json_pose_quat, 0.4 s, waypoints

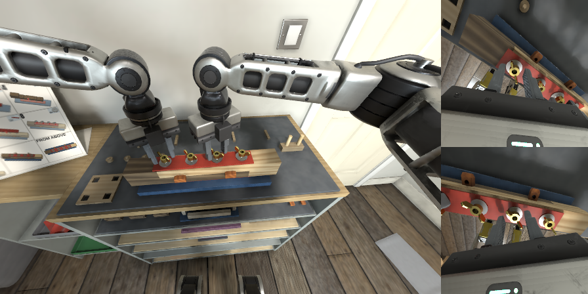R 397 11 126, 0 -1 -100, 52 -86 0, 38. L 384 154 125, -1 0 -100, 50 -87 0, 36. Base. Head 0 45. Camera 121 0 421, 71 0 -71, 0 -100 0
{"right": {"position": [0.397, 0.011, 0.126], "rotation": [0.003, 0.963, 0.268, -0.002], "gripper": 0.038}, "left": {"position": [0.384, 0.154, 0.125], "rotation": [0.001, -0.966, -0.257, 0.003], "gripper": 0.036}, "base": [0.000, 0.000, 0.000], "head": [-0.001, 0.786]}

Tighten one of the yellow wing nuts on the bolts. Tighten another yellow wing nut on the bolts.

{"right": {"position": [0.398, 0.010, 0.123]}, "left": {"position": [0.384, 0.154, 0.122], "rotation": [-0.001, -0.966, -0.258, 0.000]}}
